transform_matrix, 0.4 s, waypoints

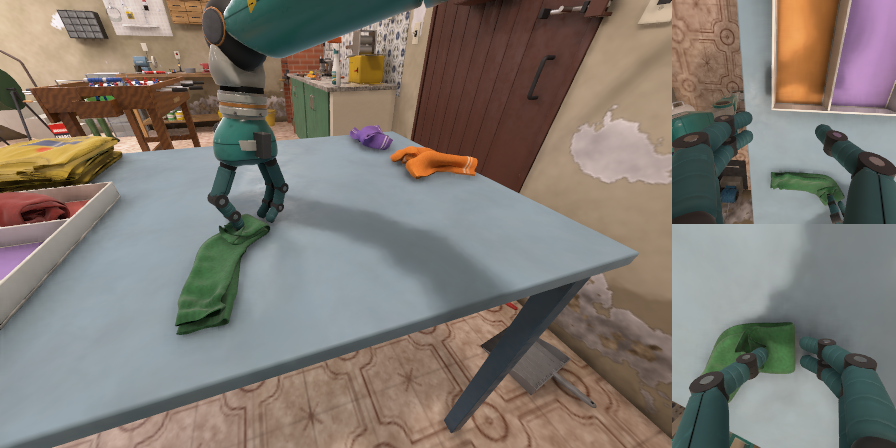R 546 5 26, -8 12 -99, 55 -82 -14, 34, tips 0 -26 146, 12 25 147, -12 26 147. L 398 271 118, 0 0 -100, 100 0 0, 69, tips 0 44 145, 12 -43 147, -12 -43 147. Base. Head -17 34. Camera 192 -26 235, 79 -24 -57, -30 -95 0
right matrix: 0.830 0.552 -0.078 0.546 0.558 -0.822 0.118 0.005 0.001 -0.141 -0.990 0.026; gripper: 0.034; thumb: 0.000 -0.026 0.146; index: 0.012 0.025 0.147; middle: -0.012 0.026 0.147
left matrix: 0.005 1.000 -0.005 0.398 1.000 -0.005 -0.002 0.271 -0.002 -0.005 -1.000 0.118; gripper: 0.069; thumb: 0.000 0.044 0.145; index: 0.012 -0.043 0.147; middle: -0.012 -0.043 0.147
base: 0.000 0.000 0.000
head: -0.301 0.601

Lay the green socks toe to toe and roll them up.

right matrix: 0.830 0.552 -0.078 0.545 0.558 -0.822 0.118 0.006 0.001 -0.141 -0.990 0.021; middle: -0.012 0.025 0.146
left matrix: 0.005 1.000 -0.005 0.398 1.000 -0.005 -0.002 0.271 -0.002 -0.005 -1.000 0.117; gripper: 0.070
head: -0.300 0.599
